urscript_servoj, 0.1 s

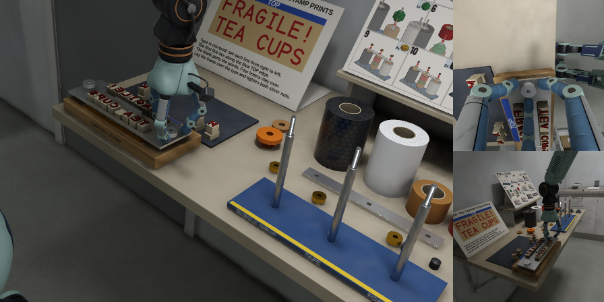R joints 15 14 122 4 34 -163, 362 -99 64, 0 0 -100, -82 58 0, 36, tips 0 -26 146, 22 13 146, -22 13 146. Torso joints 230. Base. Camera -232 -695 589, 66 50 -56, 66 -74 11
servoj([0.2553, 0.2492, 2.1350, 0.0760, 0.5966, -2.8420])
rq_move(191)
set_thumb([0.000, -0.026, 0.146])
set_index([0.022, 0.013, 0.146])
set_middle([-0.022, 0.013, 0.146])
set_torso([0.230])
set_base([0.000, 0.000, 0.0000])

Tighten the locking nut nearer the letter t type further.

rq_move(205)
set_thumb([0.000, -0.022, 0.146])
set_index([0.018, 0.011, 0.146])
set_middle([-0.019, 0.011, 0.146])
